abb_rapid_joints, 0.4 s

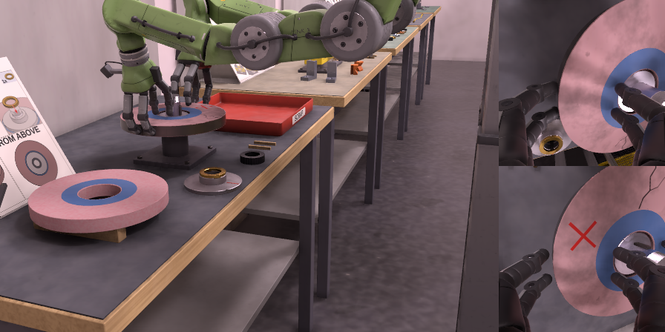R joints -2 22 46 38 152 131 49, 618 -94 120, 0 32 -95, 0 95 32, 78, tips 18 -48 147, 18 47 147, -18 47 147, -18 -49 147. L joints -3 21 48 36 151 129 -128, 618 94 117, 0 -31 -95, 1 -95 31, 68, tips 18 48 147, 18 -36 146, -18 -36 146, -18 48 147. Torso joints 761. Base. Camera -55 1180 439, 36 -88 -33, -93 -37 -2
T_ROB_R: MoveAbsJ [-2.0,21.6,46.2,38.1,151.8,131.3,49.1], vmax, fine, tool0;
T_ROB_R: g_MoveTo 78.4;
T_ROB_R: Set_thumb [18.4,-47.9,146.9];
T_ROB_R: Set_index [18.4,46.5,146.6];
T_ROB_R: Set_middle [-18.4,46.5,146.6];
T_ROB_R: Set_ring [-18.4,-49.0,146.5];
T_ROB_L: MoveAbsJ [-3.3,21.2,48.2,35.7,151.5,129.4,-128.5], vmax, fine, tool0;
T_ROB_L: g_MoveTo 68.0;
T_ROB_L: Set_thumb [18.4,48.1,147.0];
T_ROB_L: Set_index [18.4,-35.9,146.2];
T_ROB_L: Set_middle [-18.4,-36.0,146.0];
T_ROB_L: Set_ring [-18.4,47.9,146.7];
Set_torso [761.3];
Set_base [0.0,0.0,0.0];

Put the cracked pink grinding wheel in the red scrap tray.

T_ROB_R: MoveAbsJ [-1.9,21.5,46.3,38.1,151.8,131.4,49.0], vmax, fine, tool0;
T_ROB_R: g_MoveTo 80.2;
T_ROB_R: Set_thumb [18.4,-47.8,146.9];
T_ROB_R: Set_index [18.4,48.1,146.6];
T_ROB_R: Set_middle [-18.4,48.1,146.6];
T_ROB_R: Set_ring [-18.4,-48.7,146.7];
T_ROB_L: MoveAbsJ [-3.6,21.3,48.1,35.8,152.1,129.4,-128.2], vmax, fine, tool0;
T_ROB_L: g_MoveTo 56.4;
T_ROB_L: Set_thumb [18.4,47.9,147.0];
T_ROB_L: Set_index [18.4,-26.9,145.6];
T_ROB_L: Set_middle [-18.4,-25.0,145.6];
T_ROB_L: Set_ring [-18.4,47.4,146.8];
Set_base [0.0,-0.1,0.0];
